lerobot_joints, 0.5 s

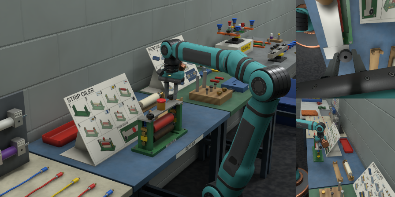R joints 35 -23 116 0 87 64, 351 -207 997, 0 0 -100, 99 -16 0, 31. Base. Camera -169 1783 1724, 28 -90 -34, -95 -30 0
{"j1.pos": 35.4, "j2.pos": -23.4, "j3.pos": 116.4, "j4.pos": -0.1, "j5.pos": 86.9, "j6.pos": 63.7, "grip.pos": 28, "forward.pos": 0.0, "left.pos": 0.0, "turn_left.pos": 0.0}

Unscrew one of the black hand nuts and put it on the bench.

{"j1.pos": 35.5, "j2.pos": -23.5, "j3.pos": 116.4, "j4.pos": 0.1, "j5.pos": 86.9, "j6.pos": -5.2, "grip.pos": 0, "forward.pos": 0.0, "left.pos": 0.0, "turn_left.pos": 0.0}
